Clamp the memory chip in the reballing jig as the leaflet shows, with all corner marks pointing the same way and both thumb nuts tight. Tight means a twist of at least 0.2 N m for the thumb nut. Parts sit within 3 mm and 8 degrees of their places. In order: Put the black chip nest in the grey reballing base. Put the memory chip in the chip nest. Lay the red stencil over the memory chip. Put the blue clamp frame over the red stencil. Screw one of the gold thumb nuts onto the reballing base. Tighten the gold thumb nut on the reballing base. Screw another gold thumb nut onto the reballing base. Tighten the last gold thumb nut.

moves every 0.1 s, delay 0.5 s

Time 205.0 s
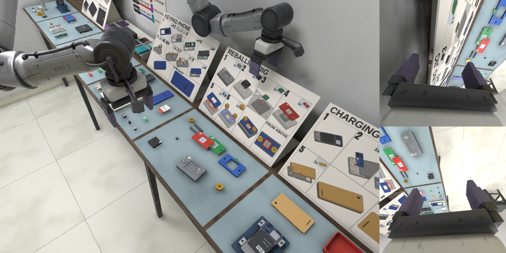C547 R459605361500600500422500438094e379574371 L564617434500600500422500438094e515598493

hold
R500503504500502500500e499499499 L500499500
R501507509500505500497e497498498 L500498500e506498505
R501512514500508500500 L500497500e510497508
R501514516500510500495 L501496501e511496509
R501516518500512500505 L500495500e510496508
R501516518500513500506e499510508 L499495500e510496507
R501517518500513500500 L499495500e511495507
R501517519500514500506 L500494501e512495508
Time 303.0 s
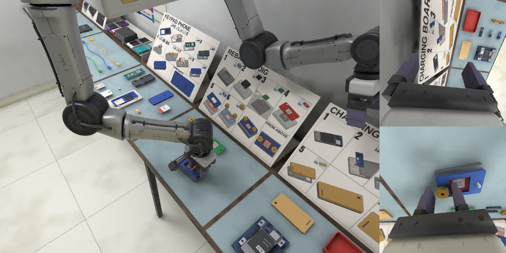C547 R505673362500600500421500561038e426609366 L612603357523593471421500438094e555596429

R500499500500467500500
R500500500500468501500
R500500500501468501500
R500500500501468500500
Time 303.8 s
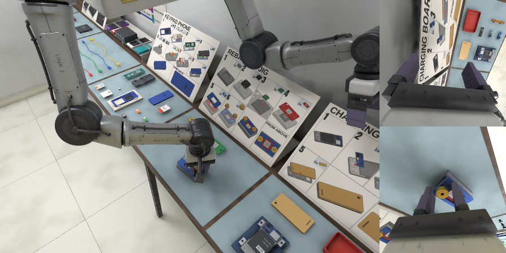C547 R505673362500600500404499473038e428604353 L612603357523593471421500438094e555596429

R500500500500468500500
R500500500500467500500
R500500500500467500500
R500499500500468501500
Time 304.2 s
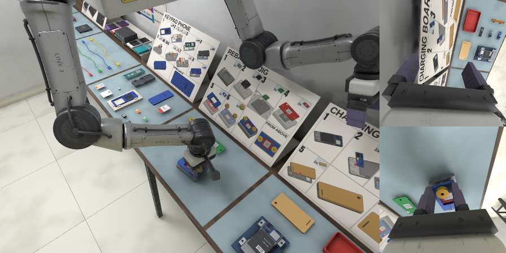C547 R506673363500600500426500433038e429601347 L612603357523593471421500438094e555596429

R500500500501470501500
R501500500501479500500
R500500499500491500500
hold
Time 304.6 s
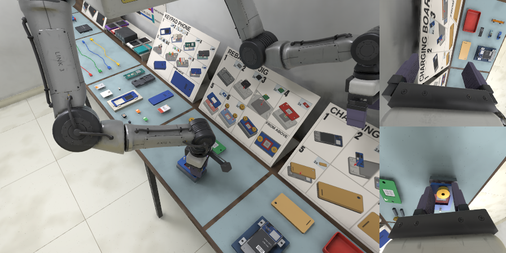C547 R506673363500600499465499406038e431598342 L612603357523593471421500438094e555596429

hold
R500500501
hold
hold
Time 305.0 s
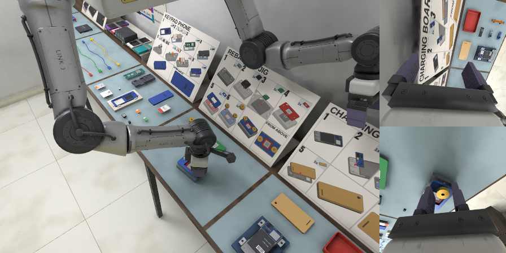C547 R505673362500600500494500400038e433596339 L612603357523593471421500438094e555596429

hold
R500500500500500500497
hold
hold
R500500500500500500497
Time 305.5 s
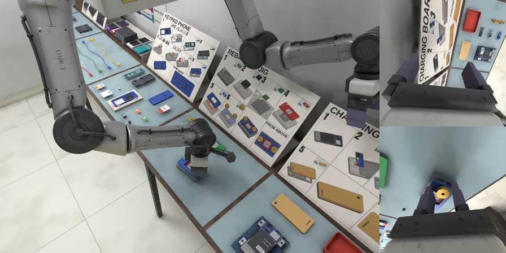C547 R505673363500600500494500400038e433596340 L612603357523593471421500438094e555596429

R500500500500500500497
hold
R500500500500500500497
hold
R500500500500500500497
hold
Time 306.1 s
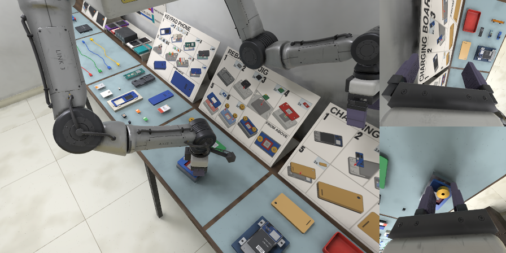C547 R505673363500600500494500400032e433596340 L612603357523593471421500438094e555596429

R500500500500500500497
hold
R500500500500500500497
hold
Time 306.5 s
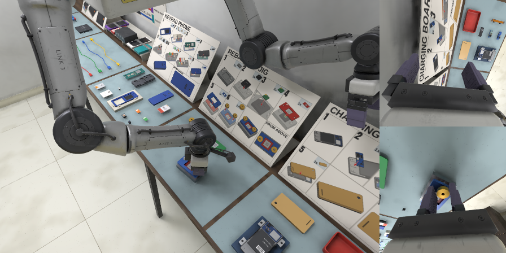C547 R505673363500600500494500400026e433596340 L612603357523593471421500438094e555596429

hold
R500500500500500500497
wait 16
R500500500500508500500
R500500501500523500500
R500500501500536500500
R500500501500541500500
R500500500500542499500
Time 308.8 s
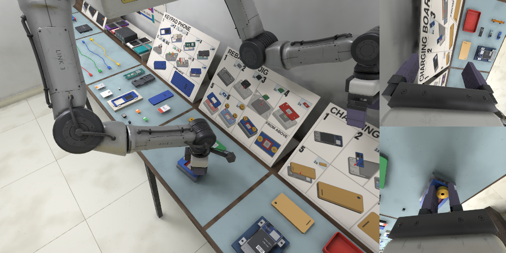C547 R505673363500600500494500400024e433596340 L612603357523593471421500438094e555596429

R500500500500543499500
R500500500500543500500
R500500500500542500500
R500500499500542500500
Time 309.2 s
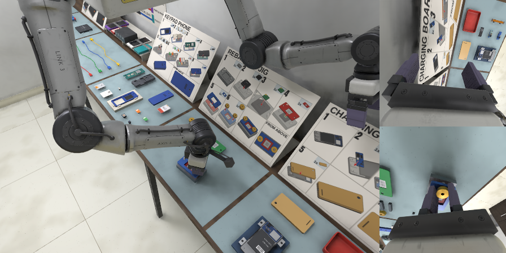C547 R505673363500600500459500409024e431599345 L612603357523593471421500438094e555596429

R500500499500542500500
R500500499500542500500
R500500499500542500500
R500500499500542500500
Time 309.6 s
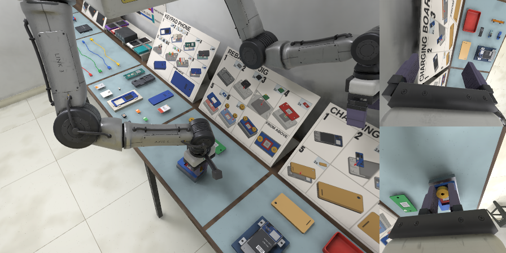C547 R505673363500600500415500448024e427604353 L612603357523593471421500438094e555596429

R500500499500542500500
R500500500500542500500
R500500500500542500500
R500500500500542500500
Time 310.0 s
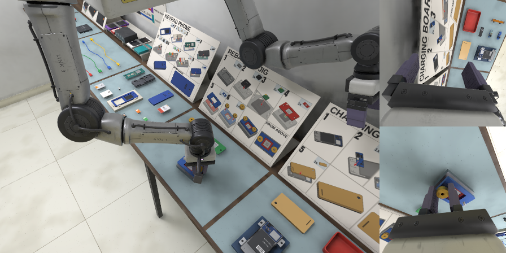C547 R506673362500600500400500505024e426608363 L612603358523593471421500438094e555596429

R500500500499542500500
R500500500499541500500
R500500500500542500500
R500500500500542499500
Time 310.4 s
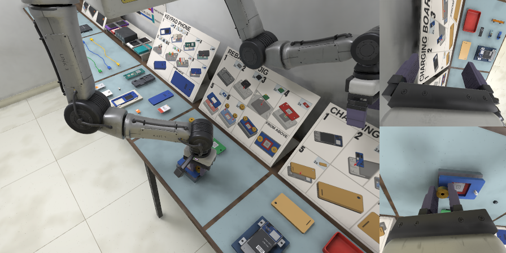C547 R505673362500600500420500560024e426611374 L612603358523593471421500438094e555596429

R500500500500534500500
R500500500500518500500
hold
hold
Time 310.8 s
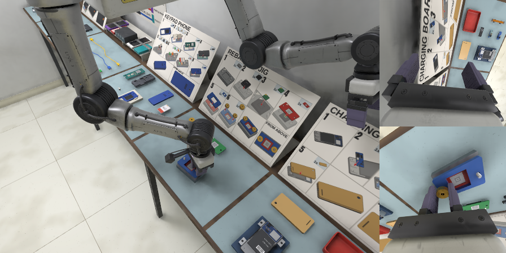C547 R505673362500600500468500595024e429613386 L612603357523593471421500438094e555596429

R500500500500500500514
hold
hold
hold
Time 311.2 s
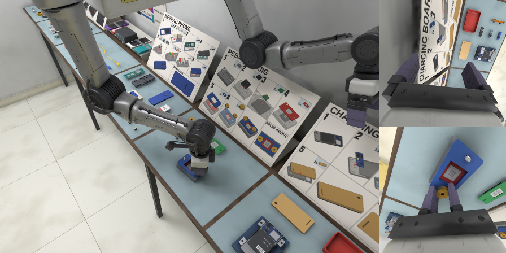C547 R505673362500600500507500600024e431613393 L612603357523593471421500438094e555596429

hold
R500500500
hold
hold
hold
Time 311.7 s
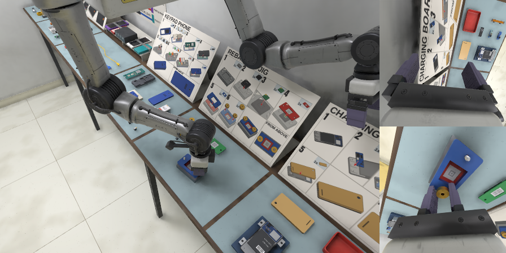C547 R505673362500600500507500600036e431613393 L612603357523593471421500438094e555596429

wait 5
R500500500500494500500
R500500500500482500500
R500500500500472500500
R499500499500468500500
R499500500500467500500
R500500500500467500500
R500500500500467500500
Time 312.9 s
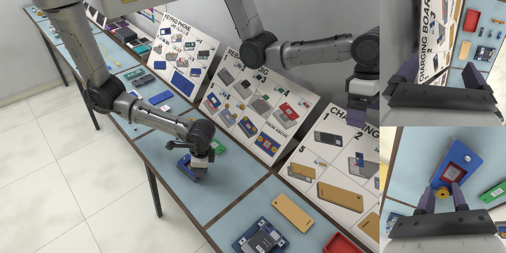C547 R505673362500600500496500600038e430613391 L612603357523593471421500438094e555596429

R500500500500468500500
R500500500501468500500
R500500500501468500500
R500500499500467500500
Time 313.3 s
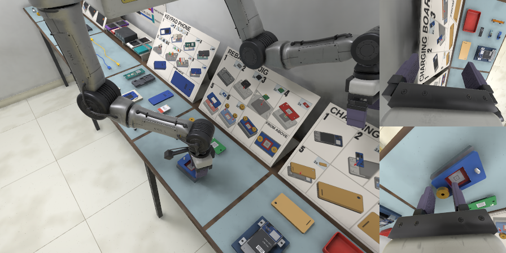C547 R505673362500600499452500587038e428613384 L612603357523593471421500438094e555596429

R500500500500467500500
R500500500500468500500
R500500500500468500500
R500500500500468500500
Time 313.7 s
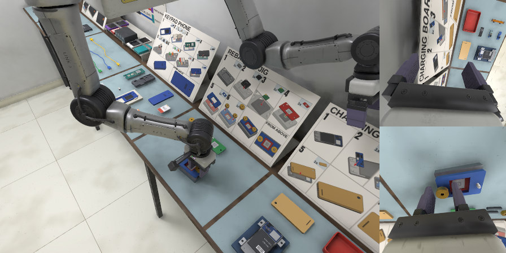C547 R505673362500600500421500561038e426612376 L612603357523593471421500438094e555596429

R500500500500468500500
R500500500500468501500
R500499500500467501500
R500500500501467500500
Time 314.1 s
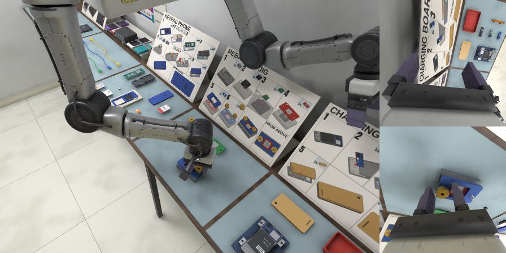C547 R505673362500600499401500513038e425610368 L612603357523593471421500438094e555596429

R500500500501468500500
R500500499500468500500
R500500500500468500500
R500500500500468500500
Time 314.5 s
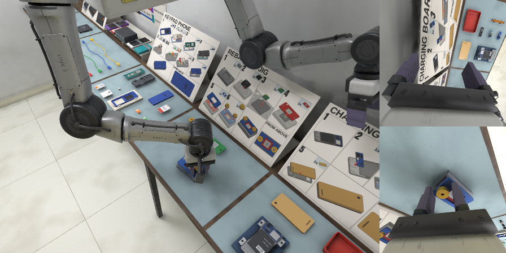C547 R505673362500600499404499473038e426608361 L612603357523593471421500438094e555596429

R500500500500468500500
R500500500500467500500
R500500500500467500500
R501500501501468500500
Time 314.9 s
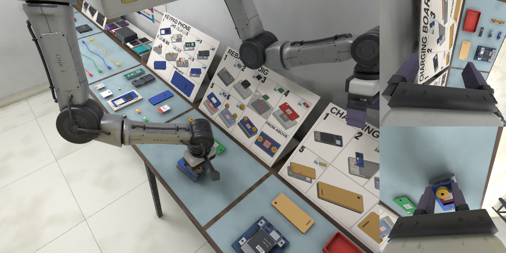C547 R505673362500600499430500429038e427605355 L612603357523593471421500438094e555596429

R501500501501474501500
R500500500500485501500
hold
hold
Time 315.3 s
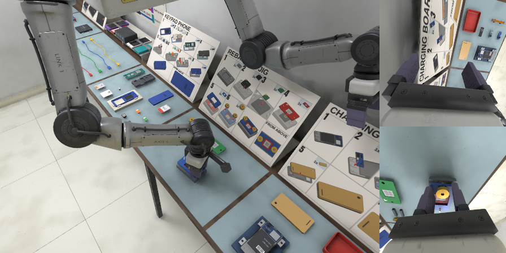C547 R505673362500600499470499405038e428602349 L612603357523593471421500438094e555596429

hold
hold
hold
hold
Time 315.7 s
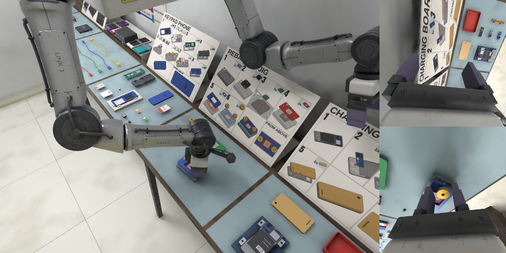C547 R505673363500600500494500400038e430600346 L612603357523593471421500438094e555596429

R500499500500500500497
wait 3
R500501500500500500497
hold
R500500500500500500497
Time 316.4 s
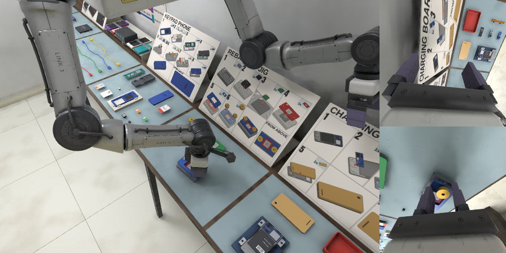C547 R505673363500600500494500400038e430600346 L612603357523593471421500438094e555596429

hold
R500500500500500500497
hold
R500500500500500500497
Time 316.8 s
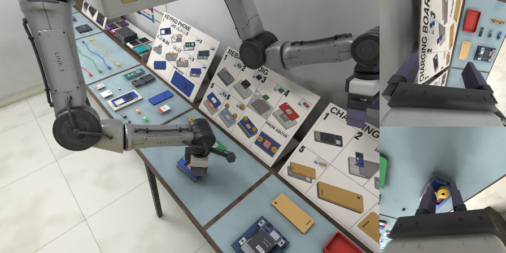C547 R505673363500600500494500400033e430600346 L612603357523593471421500438094e555596429

hold
R500500501500500500497
hold
hold
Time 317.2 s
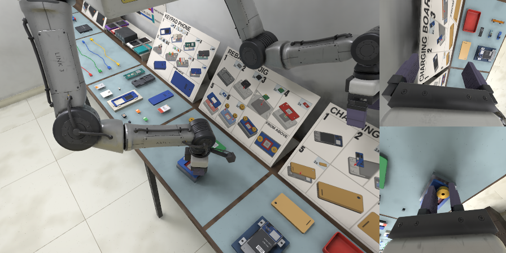C547 R505673363500600500494500400027e430600346 L612603357523593471421500438094e555596429

R500500500500500500497
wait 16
R500500501500508500500
R500500501500524499500
R500500501500536499500
R500500501500541500500
R500500500500542500500
R500500500500543500500
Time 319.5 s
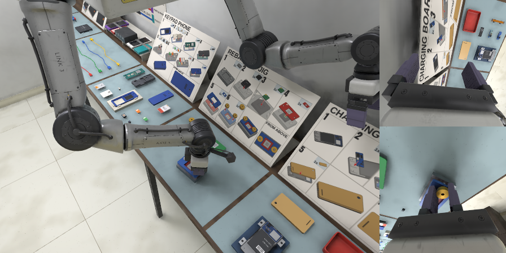C547 R505673362500600499493499400024e430600346 L612603357523593471421500438094e555596429

R500500500500543500500
R500500500500542500500
R500500500500542500500
R500500500500542500500
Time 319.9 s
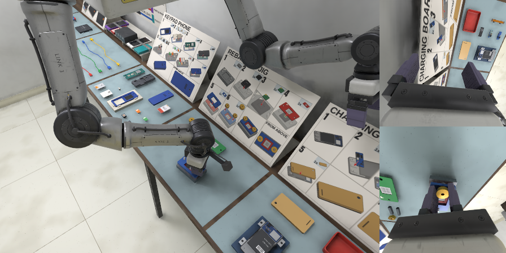C547 R505673362500600499440499420024e427605354 L612603357523593471421500438094e555596429

R500500500500542499500
R500500500500542499500
R500500500500542500500
R500500500500542500500
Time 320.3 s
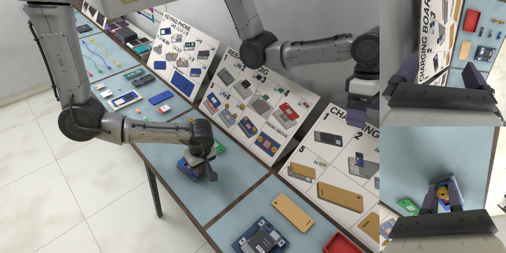C547 R505673362500600500405499468024e426609364 L612603357523593471421500438094e555596429

R500500500500542500500
R500500500500542500500
R500500500500541500500
R500500500500541500500
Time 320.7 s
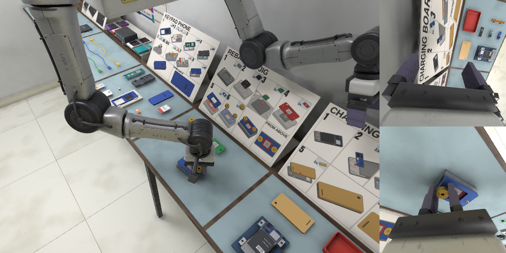C547 R505673362500600500402500520024e426611375 L612603357523593471421500438094e555596429

R500500499500542500500
R500500500500542500500
R500500500500542500500
R500500500500535500500
